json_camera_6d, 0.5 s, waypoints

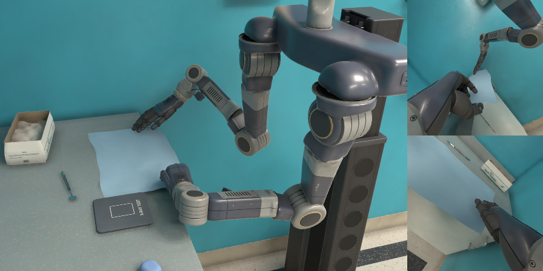R -142 -10 1581, -10 90 43, -92 9 -39, 31, tips 55 104 75, 27 144 96, 4 154 99, -17 145 97, -40 122 85. L -73 142 1253, -20 39 90, 21 91 -35, 15, tips 15 -25 124, 16 -68 125, 6 -44 74, -10 -40 66, -22 -39 60. Camera 1584, 1 -89 -46
{"right": {"position": [-0.142, -0.010, 1.581], "rotation": [0.389, 0.436, -0.812, -0.916, 0.088, -0.391], "gripper": 0.031, "thumb": [0.055, 0.104, 0.075], "index": [0.027, 0.144, 0.096], "middle": [0.004, 0.154, 0.099], "ring": [-0.017, 0.145, 0.097], "little": [-0.040, 0.122, 0.085]}, "left": {"position": [-0.073, 0.142, 1.253], "rotation": [0.958, -0.120, 0.261, 0.209, 0.914, -0.348], "gripper": 0.015, "thumb": [0.015, -0.025, 0.124], "index": [0.016, -0.068, 0.125], "middle": [0.006, -0.044, 0.074], "ring": [-0.010, -0.040, 0.066], "little": [-0.022, -0.039, 0.060]}}

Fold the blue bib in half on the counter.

{"right": {"position": [-0.142, -0.009, 1.581], "rotation": [0.388, 0.435, -0.812, -0.917, 0.095, -0.388], "gripper": 0.027, "thumb": [0.056, 0.103, 0.074], "index": [0.027, 0.145, 0.095], "middle": [0.004, 0.149, 0.106], "ring": [-0.017, 0.145, 0.097], "little": [-0.040, 0.122, 0.085]}, "left": {"position": [-0.072, 0.142, 1.253], "rotation": [0.958, -0.121, 0.261, 0.210, 0.914, -0.347], "gripper": 0.006, "thumb": [0.015, -0.030, 0.124], "index": [0.016, -0.059, 0.125], "middle": [0.006, -0.044, 0.075], "ring": [-0.010, -0.040, 0.066], "little": [-0.021, -0.039, 0.060]}}
